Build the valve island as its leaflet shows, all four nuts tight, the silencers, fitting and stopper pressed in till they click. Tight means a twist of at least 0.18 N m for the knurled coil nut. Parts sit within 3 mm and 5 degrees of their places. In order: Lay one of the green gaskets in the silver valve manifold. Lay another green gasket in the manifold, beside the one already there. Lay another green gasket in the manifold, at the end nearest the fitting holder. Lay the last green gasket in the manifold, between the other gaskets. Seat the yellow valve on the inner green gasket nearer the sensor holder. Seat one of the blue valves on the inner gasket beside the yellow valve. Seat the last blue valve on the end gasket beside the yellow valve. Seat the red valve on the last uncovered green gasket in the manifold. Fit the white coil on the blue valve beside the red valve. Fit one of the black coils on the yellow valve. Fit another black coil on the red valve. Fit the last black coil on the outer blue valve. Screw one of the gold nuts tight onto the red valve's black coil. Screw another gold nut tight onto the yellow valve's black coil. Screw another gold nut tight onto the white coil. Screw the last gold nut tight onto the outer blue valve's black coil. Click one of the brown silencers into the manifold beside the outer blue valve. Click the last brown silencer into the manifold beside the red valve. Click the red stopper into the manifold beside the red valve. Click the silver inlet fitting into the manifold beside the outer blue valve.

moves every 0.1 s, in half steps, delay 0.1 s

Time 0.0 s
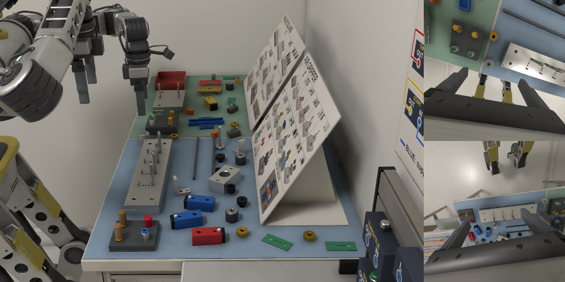C527 R425603516500600500493500600110e419575449 L445639578500600500507500400110e421595645

hold
B504500499
B515500495
B529500490
B541499486
B551499483
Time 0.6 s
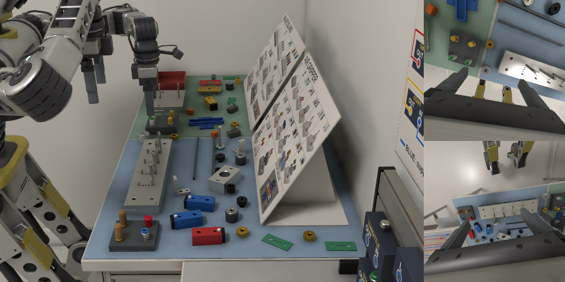C527 R433603515500600500495500600110e424575448 L454639577500600500505500400110e429595645

B557499481
B559499480
B557499481
B552499483
B543499485
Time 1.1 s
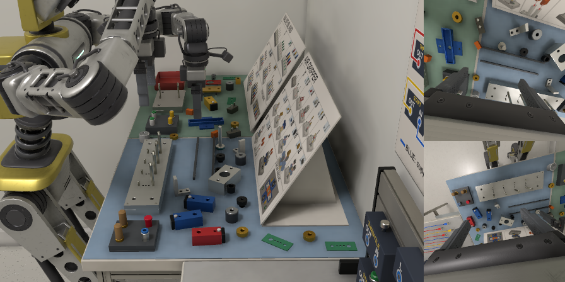C527 R462603510500600500502500600110e447575444 L488639570500600500498500400110e466595640

B531500489
B517500494
hold
hold
hold
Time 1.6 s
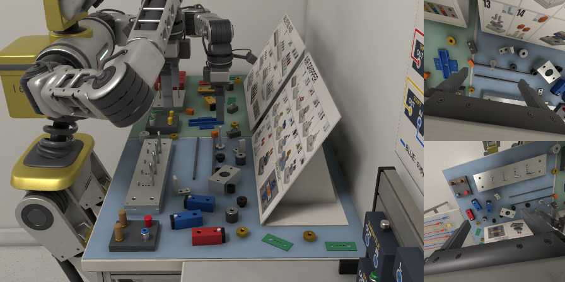C527 R472603507500600500505500600110e458575442 L500639567500600500495500400110e484595636

hold
hold
hold
R505500495500502500460 L499500508500496500463
R516500487500506500460e486492490 L502500522500492500500
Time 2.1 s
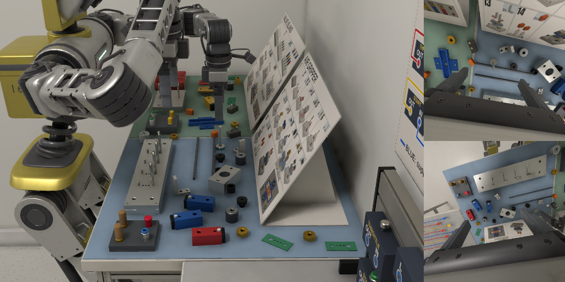C527 R472603507500600500505500600110e458575442 L499639567500600500496500400110e483595636

R539500469500514502460e473484483 L505500552500482498500
R564500448500520502471e464480478 L508500582500472498500
R582508433500524502500e466484480 L511500606500466498500
R594518424500524502500e479494487 L511500620502464498500
R600544419500524500500e494516491 L512500626502462498500
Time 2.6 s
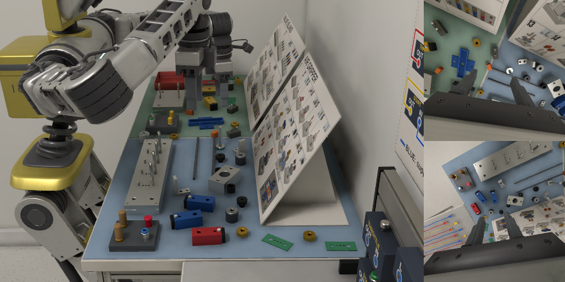C527 R488604494498600501522500598041e451572438 L501639588502600500519500402073e475595651

R599572418500524500500e505532493 L514500627502462498500
R599592418500526502500e514536500 L514500627502462498500
R600600419500526500500 L512500628502462498500
R596602424498524500500 L512500628502462498500
R589602429500524500500 L512500628504462499500
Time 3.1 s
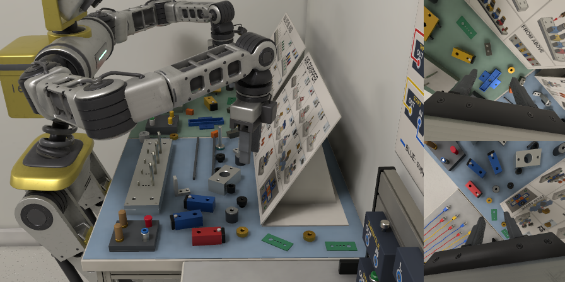C527 R515626472496600502544500590041e453579437 L505639623504600502553499416073e453594671

R571604443500524500500 L512500628504462499500
R550600461500520500500 L510500628502460498500
R529582479500512498500 L510500628502460498500
R513562494500506498500 L512500628504462499500
R506538499 L512500626504462499500
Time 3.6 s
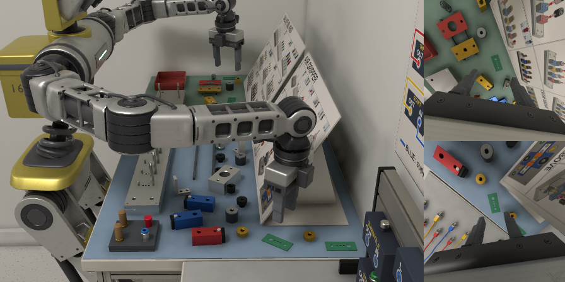C527 R530651460495600503559500581041e462590443 L508639659504600505581500441073e438593678

R502516502 L512500628504462497500
L512500628504462497500
L512500624504462499500
L512500614504464499500
L511502600506464499500e536494487
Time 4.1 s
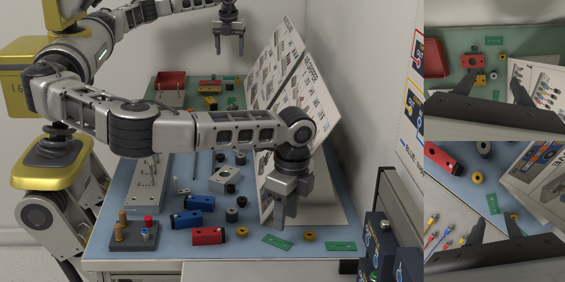C527 R530655460496600503560500580041e462592443 L511639694502600508597500475073e439594678

L509508572506470499500
L506514544504480499500
R500502500 L505512519
L505506505502498500500
hold
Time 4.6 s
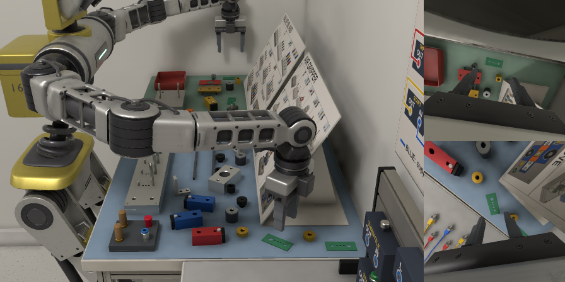C527 R530655460496600503560500580041e462592443 L512642709500599511600500494073e446593675

hold
hold
R498506500498500498500
R498516500497500496500 L500504502
R496534501497500494500 L500516502
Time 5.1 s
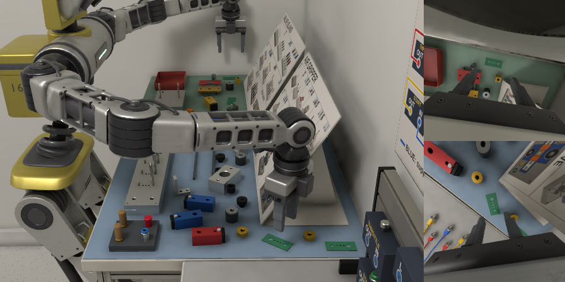C527 R530656460497600502559500580041e462592443 L512642709500599511600500494073e446593675

R496548503497500494500 L500528502
R498550500497500496500 L501536504
R500546500 L501540506
R500532500 L501544504
R500518500 L501544504
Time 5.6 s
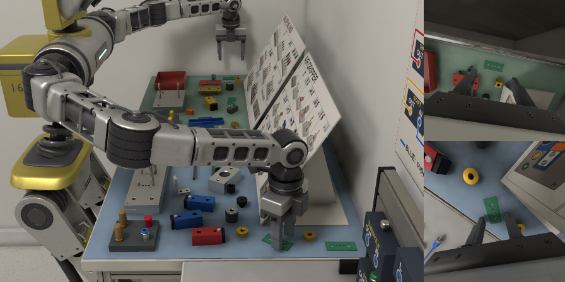C527 R529668460500600500560500580041e461596443 L513651710500599511600500494073e446596674

R500508500 L501544504
L501544504
L501544506
L501542506
L501536504
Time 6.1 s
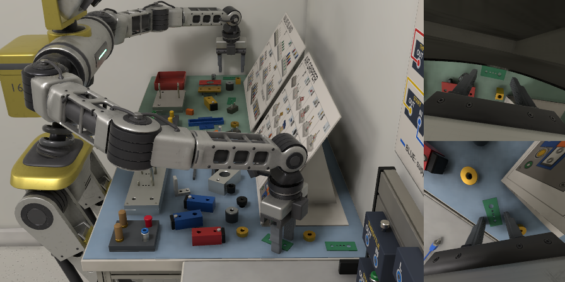C527 R529669460500600500560500580041e461597443 L513663711500599511600500494073e448600673

L498528502
L498518502
L500510500
L502504500
hold
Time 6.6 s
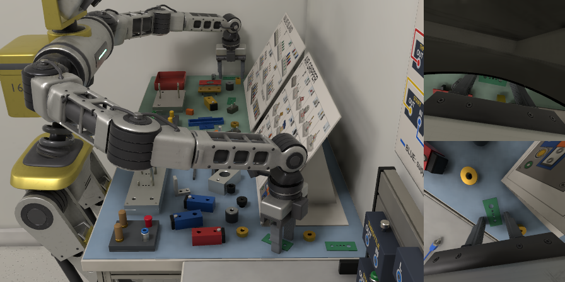C527 R529669460500600500560500580041e461597443 L512669712500599511600500494073e450602672

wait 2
R500500500500500500473 L502502500500500500475
L502500500
L500500500
R500502500
L500498500
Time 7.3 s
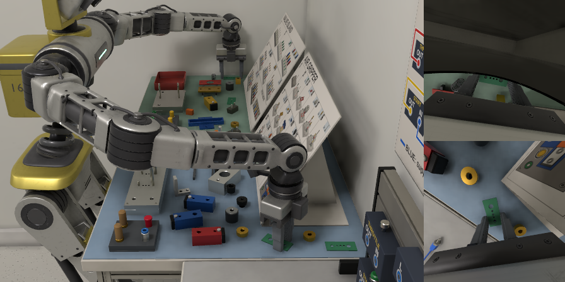C527 R529669460500600500559500580027e461597443 L513669712501599511600500494061e450602672

L500488500
L500476498
L499462496
L499450494
L499446494
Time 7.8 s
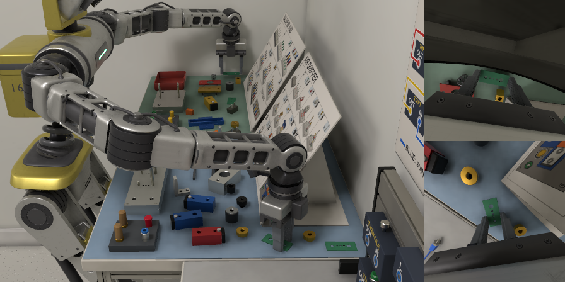C527 R529669460500600500560500580027e461597443 L513662711501599511600500494061e448600673

L499448496
L499448496
L501450494
L499452494
L499454492
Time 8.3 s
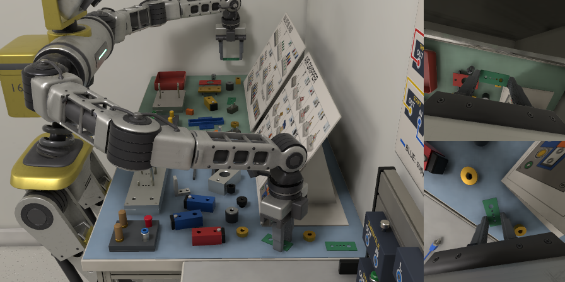C527 R529669460500600500560500580027e461597443 L513648710501599511600500494061e446596675

L497464482
L494476467
L489488435
L481498406498498500500
L476502386
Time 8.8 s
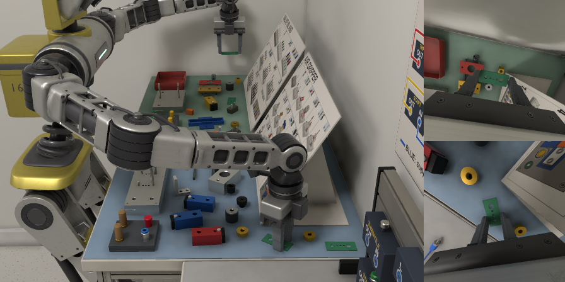C527 R529669460500600500560500580027e461597443 L511640698501599512600500494061e441593677

L472502377
L470500373
L468500376
L466502376
L466502376
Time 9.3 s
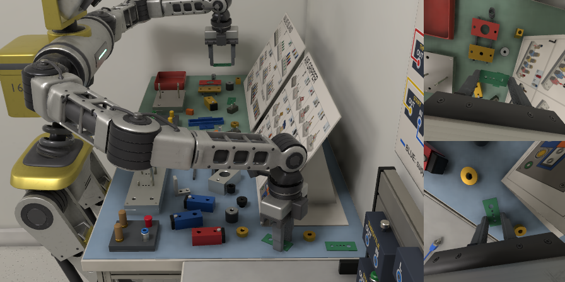C527 R529669460500600500560500580027e461597443 L502640665501599512600500495061e433593679

Re500500498 L464500374e521498494
L462500375
L460500377498498500500
L458502377
L456502378
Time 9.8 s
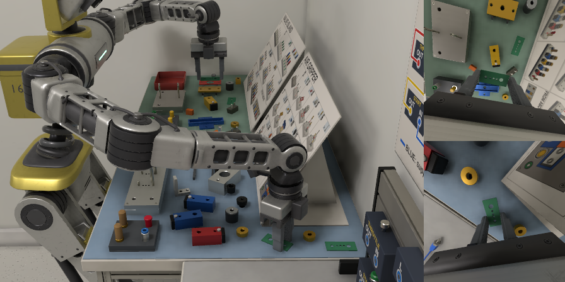C527 R529669460500600500559500580027e461597443 L492640631501599511600499496061e440594677

L454500380
L453500380e585502451
L451500381e592498435
L449500381e596494420
L447502381e594482402
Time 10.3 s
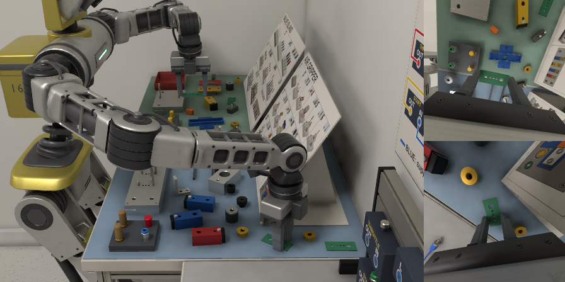C527 R529669460500600500560500580027e461597443 L478640598501599511600499496061e462595664

L445500382e590482387
L443500384e579490372
L441500386498498502500e562474367
L442500390e545464364
L451508405
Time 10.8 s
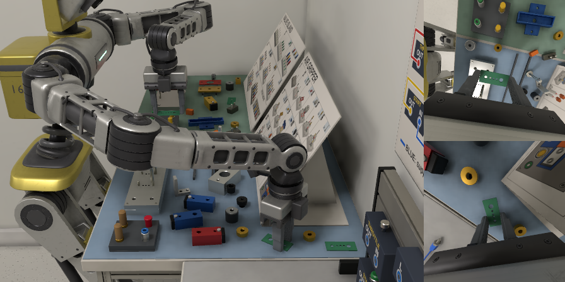C527 R529669460500600500560500580027e461598443 L463641567501599511600500497061e485590632

L460514424
L473516450
L487514474
L496510490
hold
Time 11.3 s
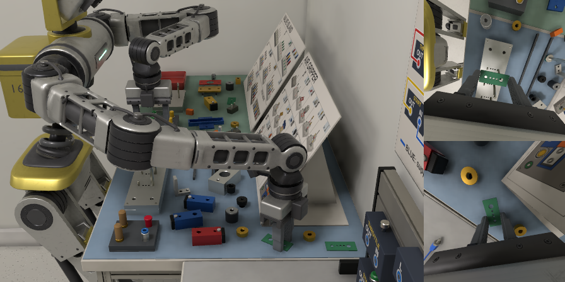C527 R529669460500600500559500580027e461597443 L454644552500599511600500497061e489589609

hold
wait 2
L500502498
L498504498502500500500
L498508498
L498508500
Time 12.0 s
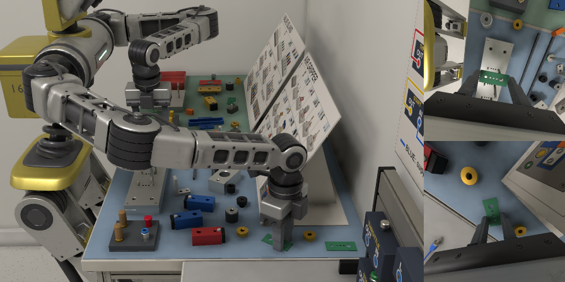C527 R529669460500600500560500580027e461597443 L454645551500599511600500497061e489589609

L500508500
L502508500
hold
hold
hold
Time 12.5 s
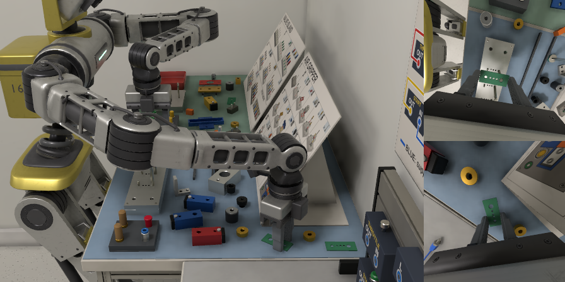C527 R529669460500600500560500580027e461597443 L454647552500599512600500497061e489590608

L500508500
L500520500
L500536498
L500550498
L500548498
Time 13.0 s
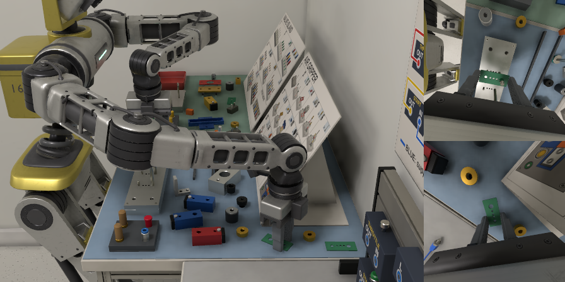C527 R529669460500600500560500580027e461597443 L454653552500599511600500497061e489593608

L500538498
L500526498
L500518498
L500514498
L500510498
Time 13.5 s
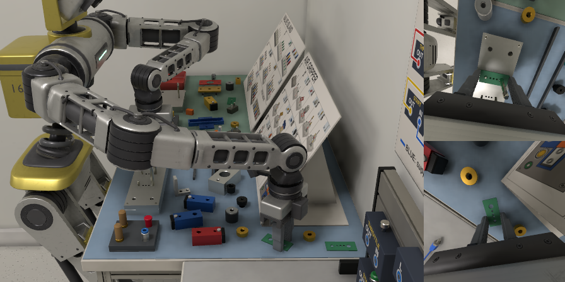C527 R529669460500600500560500580027e461597443 L454661552500599512600500497061e489598608

hold
L500502498
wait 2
R500488500 L500502498500500500514
R500472500 L500502498500500500512
R500444500
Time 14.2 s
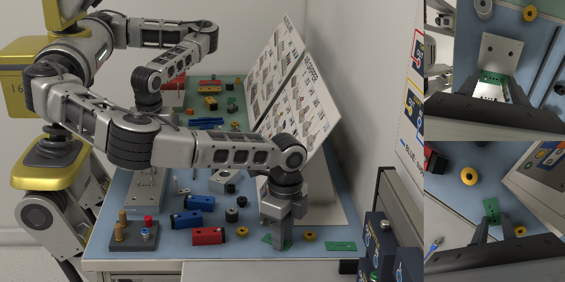C527 R529668460500600500559500580027e461597443 L454662551500599512600500497070e489599608

R500422500 L500500502
R500410498 L500490502
R498412500500502500500 L500472502
R492430510500510500500 L500444500
R481452520500520502500 L500424500
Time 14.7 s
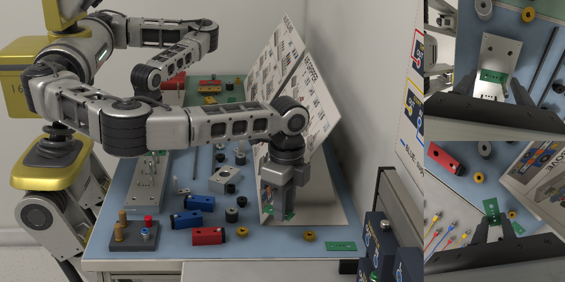C527 R529648460501600500560499580027e459589441 L454659551500599512600500497073e489597608

R458474540500540502500 L502422502
R436492562500560500500 L506436509500500500468
R421498579500572500500 L520460531498502500500
R412500589500578502500 L538482554
R408502591500580502500e484492489 L555496580498502500500
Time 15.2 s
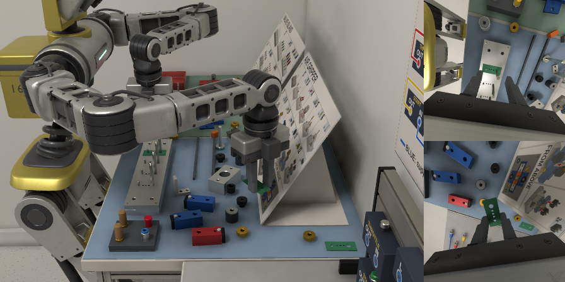C527 R516641473501600500589499546027e454586436 L456641554501599511600500496041e489588613

R408502589502580502500e493488497 L566500596496502501500
R408500591502580502500 L567500604
R409502593500580502500 L568500608498502498500
R410502591500578500500 L565500606
R410500589502578500500 L561500605498502500500e419498595
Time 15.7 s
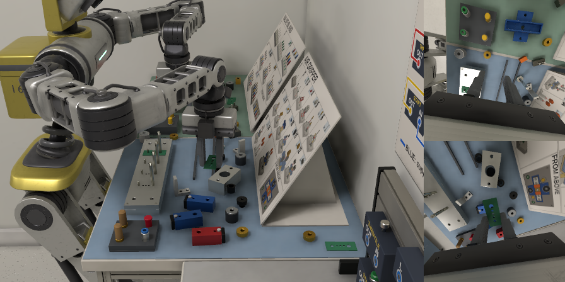C527 R491641498500600499596500472027e454584437 L474641580501600507600500495041e477590649

R413500584502576502500 L559500603498502500500
R415502584502574502500 L557500602498502500500
R416502586500574502500 L557502604498502500500
R415500584500576502500e562470589 L557500606498502498500
R422504577502574500500e555470594 L556500608
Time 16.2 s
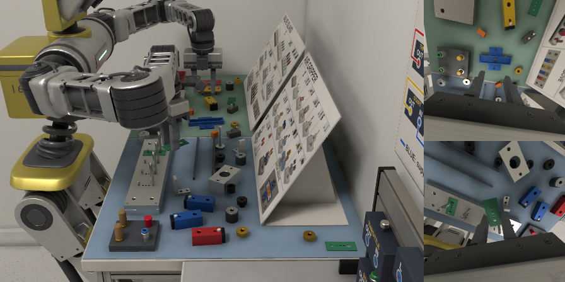C527 R467641522500600500554499416027e467580450 L490641609500600504600501493041e455591670

R434512564502572500500e545480592 L554500612500502500500
R453516547500558502500 L552500613498504500500
R474518527500536502500 L550500613
R488512512502518502500 L544506602498502498500
L537516585
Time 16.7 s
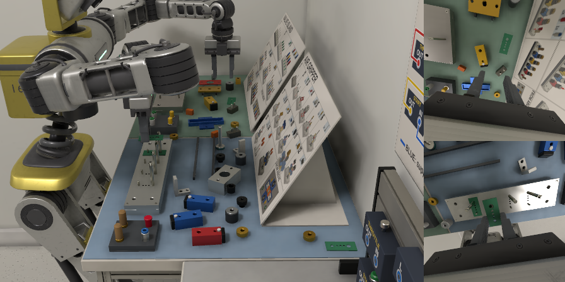C527 R451644537500600499500499400027e478575471 L505641641500600502600500491041e443592676

L527532560498502500500
R500500502 L514550532498504500500
L506554513
L503544504
L502528500
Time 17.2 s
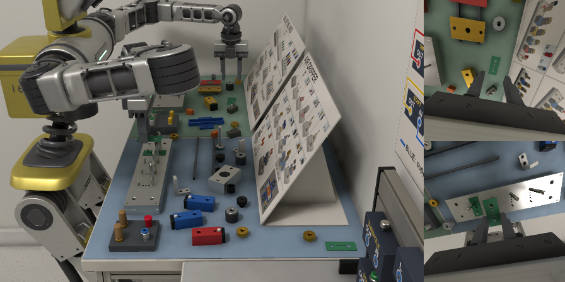C527 R451644538500600500497500400027e478576472 L511651655500600500599500489041e442594677

L500512498
hold
L500500500
hold
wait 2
R500502500
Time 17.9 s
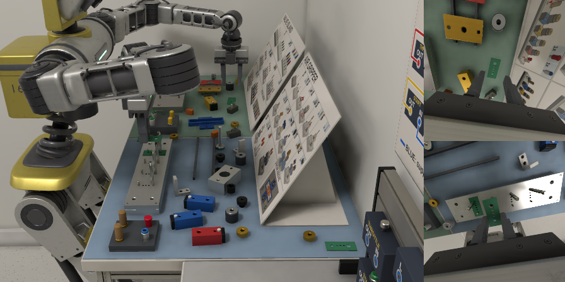C527 R451644538500600500497500400027e478576472 L511655655500600500599500489041e442595676

R502506500
R500508500
R500508500
R500508500
R500508500
